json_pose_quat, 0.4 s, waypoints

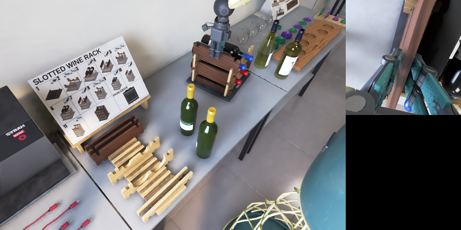R 763 -342 1043, 0 -2 -100, 12 -99 2, 18. Base. Camera 276 491 1708, 43 -46 -77, -73 -68 0
{"arm": {"position": [0.763, -0.342, 1.043], "rotation": [0.011, 0.998, 0.062, 0.001], "gripper": 0.018}, "base": [0.000, 0.000, 0.000]}

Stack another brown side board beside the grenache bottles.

{"arm": {"position": [0.763, -0.343, 1.042], "gripper": 0.022}}
